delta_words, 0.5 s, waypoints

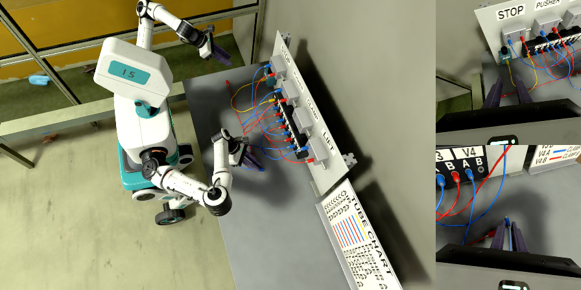R 138 1226 489, 63 74 -22, -32 -1 -95, 17. L 13 1012 939, 67 74 6, 9 0 -100, 34. Base. Camera 2109, -3 90 44, 100 3 0

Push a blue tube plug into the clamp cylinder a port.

R right 7 down 8 near 2 tipaway 0 open 12 L right 0
